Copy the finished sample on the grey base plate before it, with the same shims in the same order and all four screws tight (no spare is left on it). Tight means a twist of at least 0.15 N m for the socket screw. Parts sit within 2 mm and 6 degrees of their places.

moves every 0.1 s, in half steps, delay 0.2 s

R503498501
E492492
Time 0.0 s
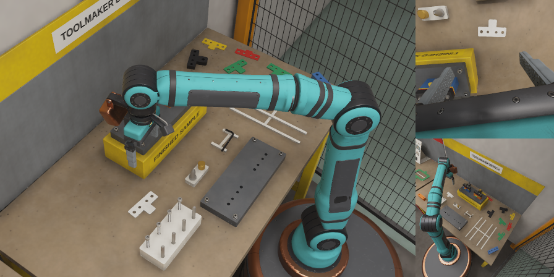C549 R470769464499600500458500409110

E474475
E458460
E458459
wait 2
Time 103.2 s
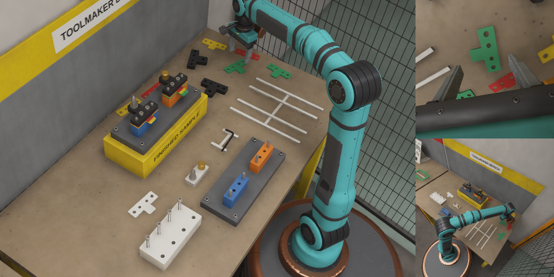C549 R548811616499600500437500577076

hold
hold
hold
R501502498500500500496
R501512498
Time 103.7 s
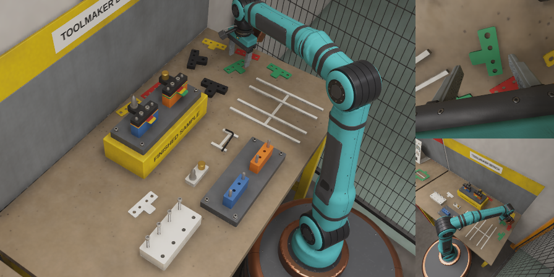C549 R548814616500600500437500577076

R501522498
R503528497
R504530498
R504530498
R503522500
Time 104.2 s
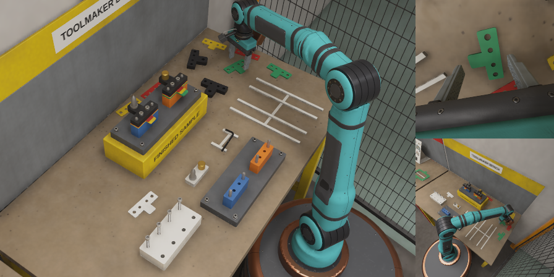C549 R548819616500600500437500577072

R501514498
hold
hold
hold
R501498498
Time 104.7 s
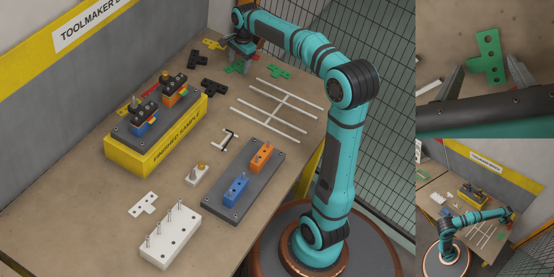C549 R548823616500600500437500577072

R501500498
R501502498
R500502497
R500502497
R500502497
R501502498
R501502498
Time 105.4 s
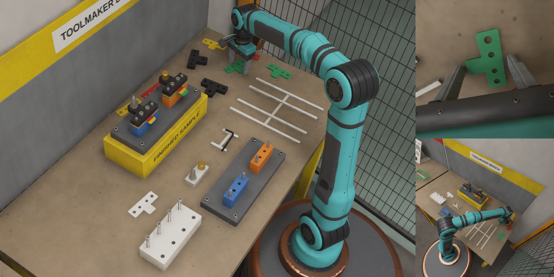C549 R548824616500600500437500577072

R500502500
R501502498
R500502497
R501502496
R500504497
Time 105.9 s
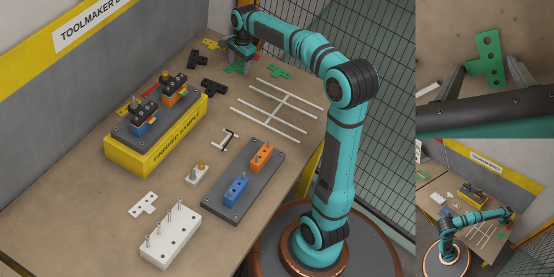C549 R548825616500600500437500577073

R501496498
hold
hold
hold
hold
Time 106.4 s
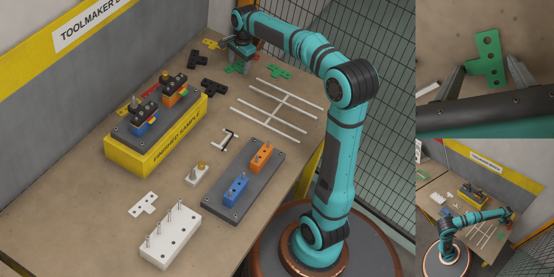C549 R548825616500600500437500577072

hold
R500498497
hold
R501500496
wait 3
R501500498500500500460
R501500498500500500460
R501500498500500500460
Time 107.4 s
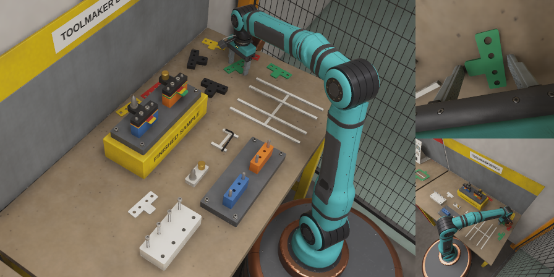C549 R548825616500600501437500577073

R500500497500500500490
R500500497500500500490
R500500497500500500490
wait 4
R501494498
R500490497
R501486496
R501482496
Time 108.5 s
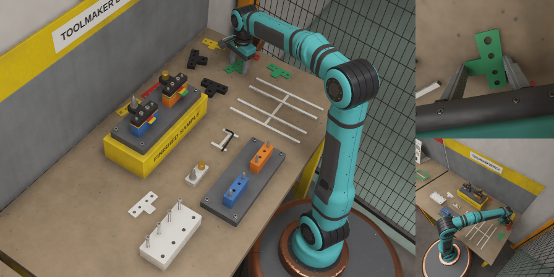C549 R548825616500600500437500577059

R501482498
R500482500
R501482498
R501480498
R501480498
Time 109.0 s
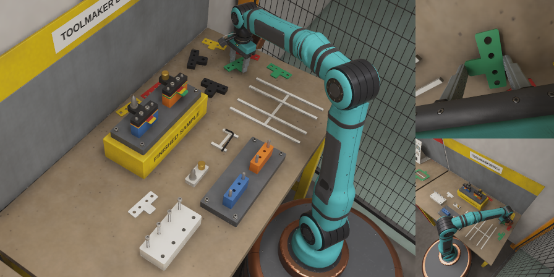C549 R548822616500600500437500577059

R501482498
R501486498
hold
hold
hold
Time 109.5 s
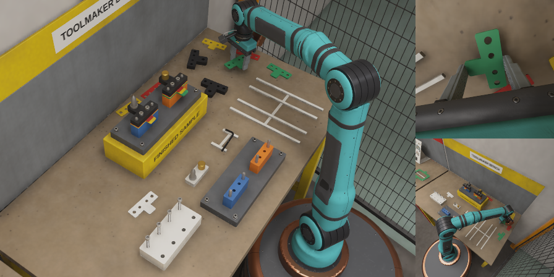C549 R548819616500600500437500577059

R501486496
R501474493
R502452488
R506436484
R506418479
R506406471
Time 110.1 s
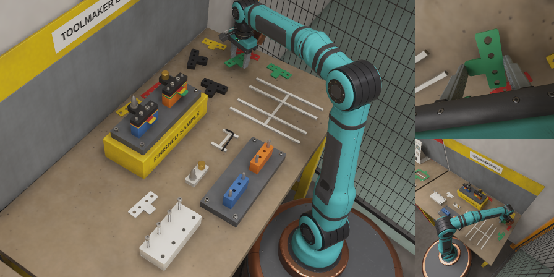C549 R548816616500600500437500577059

R505404453
R507412431500498500500
R512440409499494502500
R515468393499492502500
R517488384500490500500
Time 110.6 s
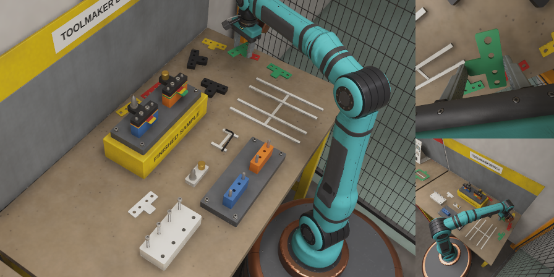C549 R549797608500600501436500577059

R517494380500492500500
R517498381500492500500
R519500382499492501500
R519502383500490500500
R516500382500490500500
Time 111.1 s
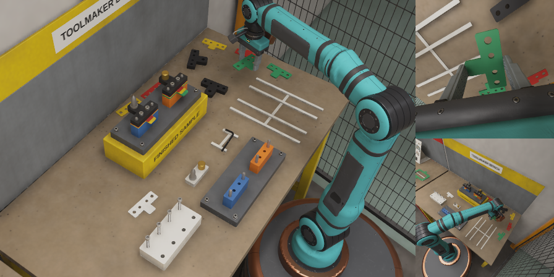C549 R553793583500600501432499573059

R513498381500490500500
R513496379499492501500
R513496380499492501500
R514496380499492501500
R513496380497492500500
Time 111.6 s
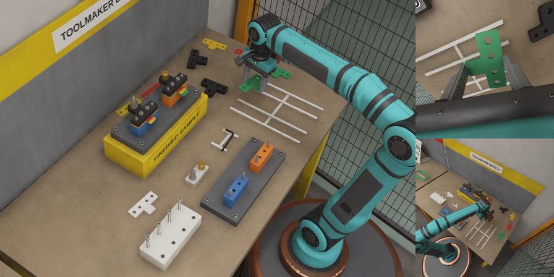C549 R556794557500600501427499568059

R513494379497490500500
R512494379500490500500
R512496378500490500500
R512496378498492501500
R512496379498492501500
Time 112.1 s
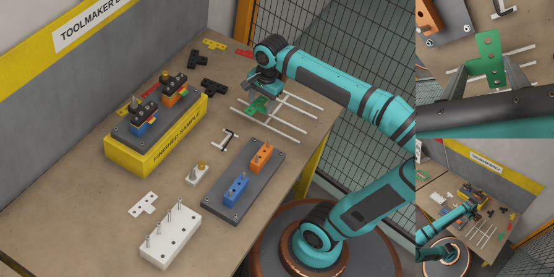C549 R559794531500600501422499563059

R513496389498492501500
R513496400498492501500
R511498416497494500500
R508502428497494500500
R506514449
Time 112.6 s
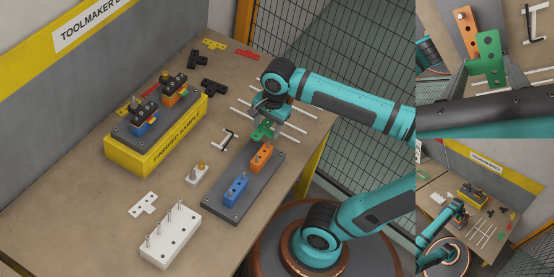C549 R562794505500600502418499558059

R503524469
R500526486
R499520496
hold
hold
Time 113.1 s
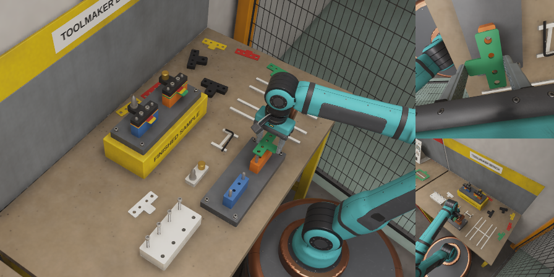C549 R563797495500600501417500556059

R500498500
hold
hold
hold
hold
R499500503
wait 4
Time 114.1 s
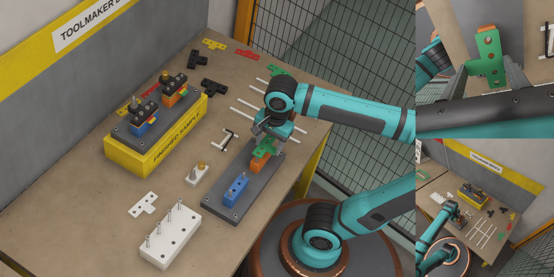C549 R563799495500600500417500556059

R503500501
hold
R501502502
R499504503
R498506501
R497506499
R499506498
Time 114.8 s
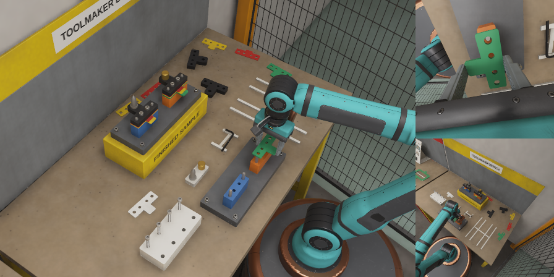C549 R563800495500600500417500556059

R500506500
R500508500
R500508500
R500508500
R502506499
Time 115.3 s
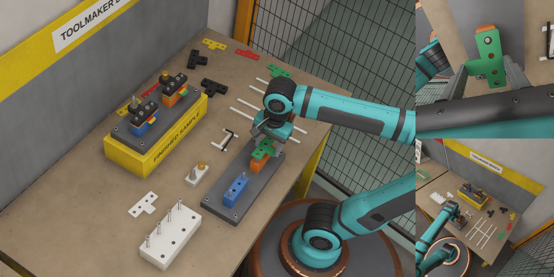C549 R563801495500600500417500556059

R502506499
R500506500
R500506500
R500506500
R500506500
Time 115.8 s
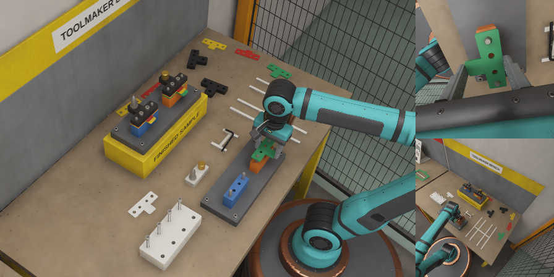C549 R563804495500600500417500556059

R500506500
R500506500
R500506500
R500506500
R500506500
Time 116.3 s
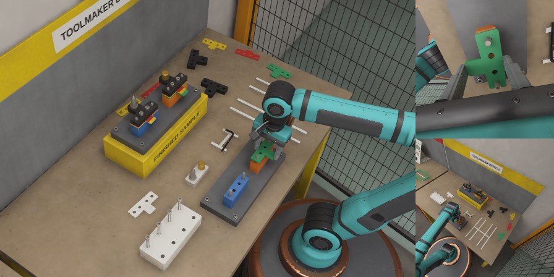C549 R563805495500600500417500556059

R503506501
R503506501
R500504500
R499504498
R499504498
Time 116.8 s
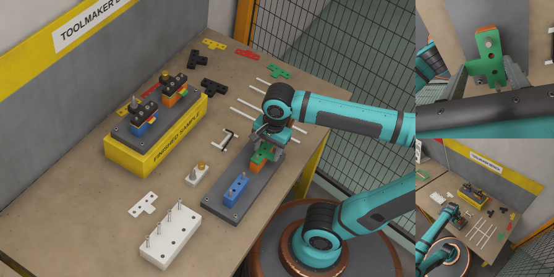C549 R563807495500600500417500556059

R500504500
R500504500
R503506501
R503508501
R500498500
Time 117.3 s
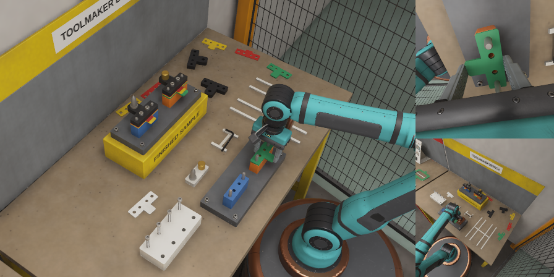C549 R563808495500600500417500556059

R500498500
hold
hold
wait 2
R502498499500500500515
hold
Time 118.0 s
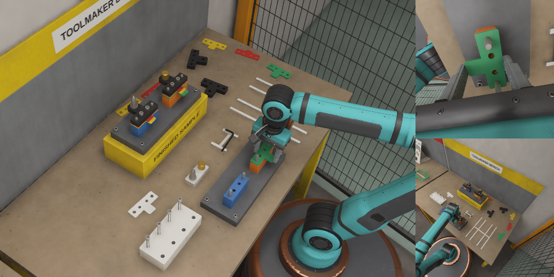C549 R563809495500600500417500556059

hold
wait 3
R501490502500500500476
R501476502
R499456503
R496440505
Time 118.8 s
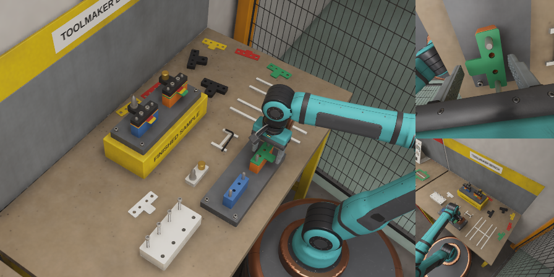C549 R563808495500600500417500556074

R494436523500508500500
R490440550500516500500
R489460583500524500500
R486482607500530500500
R485496624500534500500
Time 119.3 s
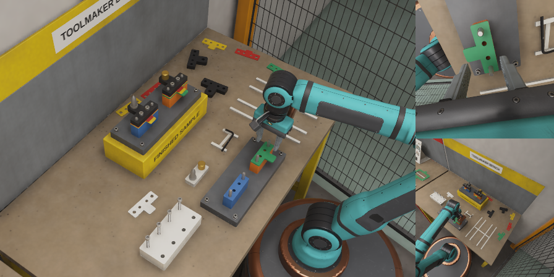C549 R562797499500600500419500559050

R483498634502538499500
R482496637501538499500
R482496635501536499500
R481498634503536500500
R481500635503536500500
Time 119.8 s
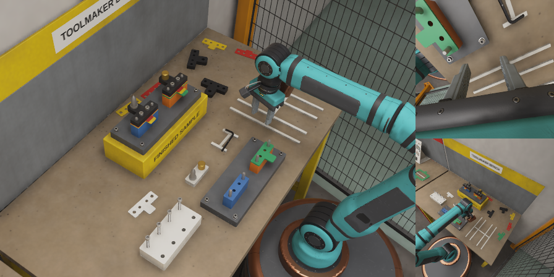C549 R558794525500600499437500578050

R479500634503538499500
R479500633503538499500
R478498634503536499500
R477498636501536498500
R477498634501536498500
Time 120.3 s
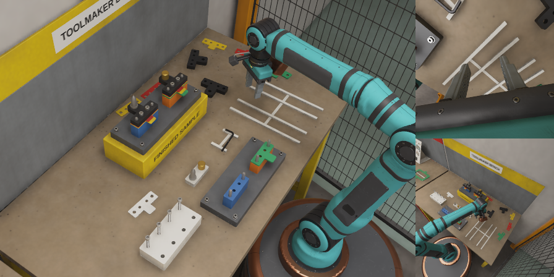C549 R553794555500600500461500592050

R475498630502538501500
R477498630502536500500
R478498634502536500500
R478500634502536500500
R479502633502536500500
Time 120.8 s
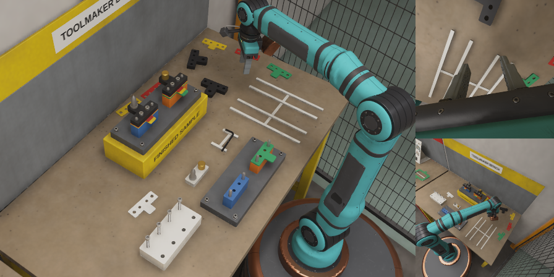C549 R548793584500600500488500599050

R481502630502536500500
R480504631500536500500
R479504631500538500500
R478504631500536500500
R479502627502536500500
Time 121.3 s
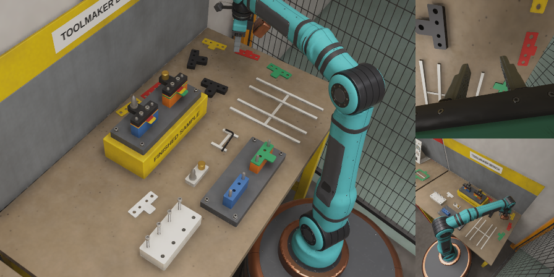C549 R543794614500600500516500599050

R478506622502534499500
R477522599502528499500
R475544572502518499500
R477558541503510501500
R478560519
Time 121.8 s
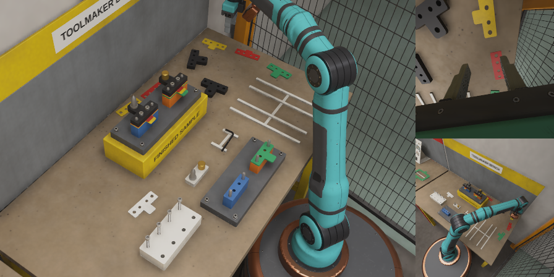C549 R538796642501600499541500591050

R481554507
R484544504500500500500
R489532501
R494522501
R497510499
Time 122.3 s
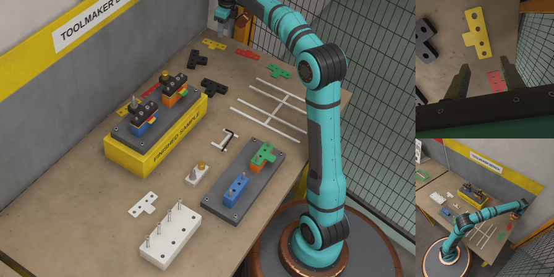C549 R533809649500600500545500589050

hold
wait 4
R500496496
R502496495
hold
hold
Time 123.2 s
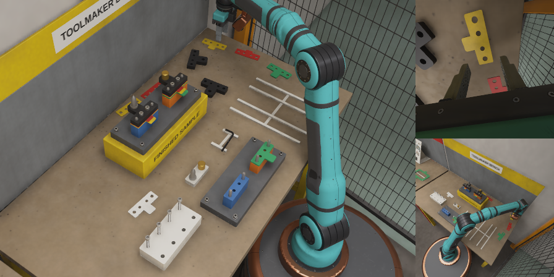C549 R532812649500600500545500589050

R501496497
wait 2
R501506497500500500494
R503516496
R502528495
R502536495
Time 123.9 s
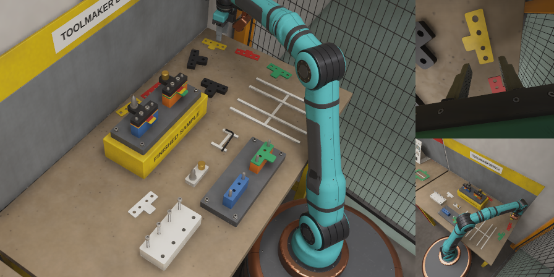C549 R532813649501600500545500589044

R501538493
R502536495
R503526496
R503516496
hold
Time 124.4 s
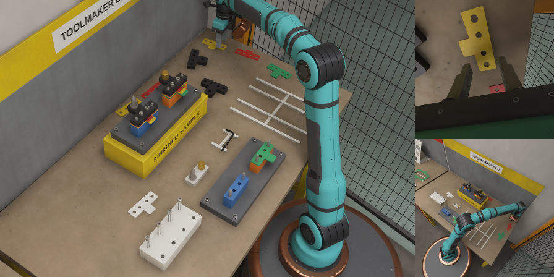C549 R532821648501600499545500589044

R501502497
hold
hold
hold
hold
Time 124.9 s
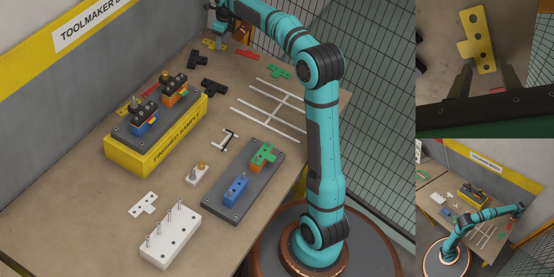C549 R533823648501600499545500589044

R500498500
R498500501
hold
R499500498
R499500498
R501502497
R501504497
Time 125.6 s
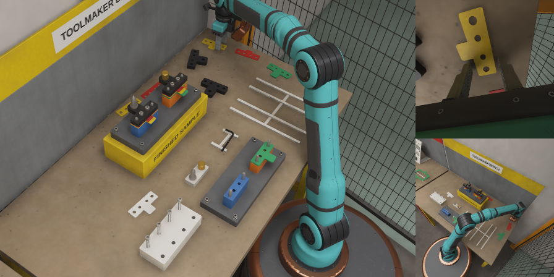C549 R532824648501600499545500589044

hold
R501502497
R501502497
R501502497
R501496497
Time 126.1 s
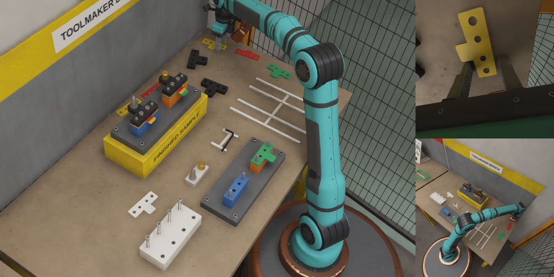C549 R532825648501600499545500589044

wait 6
R501498497
hold
hold
R501500497
hold
hold
R501500497500500500460
R501500497500500500460
R501500497500500500460
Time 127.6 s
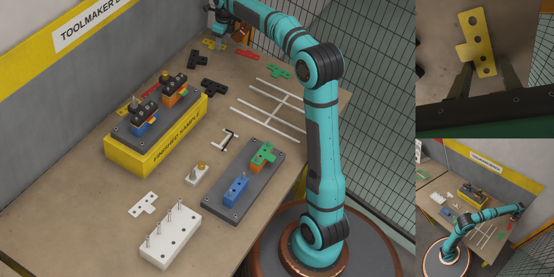C549 R532825648501600500545500589044

R501500497500500500490
R499500498498500501490
R499500498498500501490
hold
R501500497
hold
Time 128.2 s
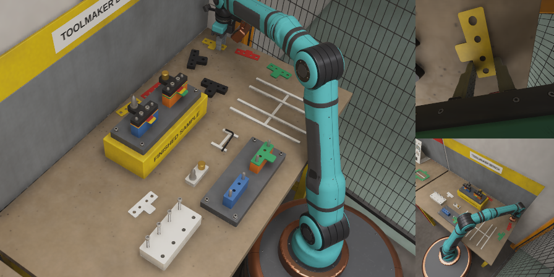C549 R532825648501600500545500589031

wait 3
R501492497
R503488496
R504484494
R505482493
R504482496
R505480497
R505480497
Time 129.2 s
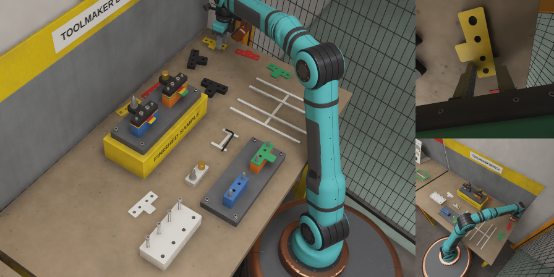C549 R532823648500600499545501589031

R504478496
R503480496
R502480499
R502486499
hold
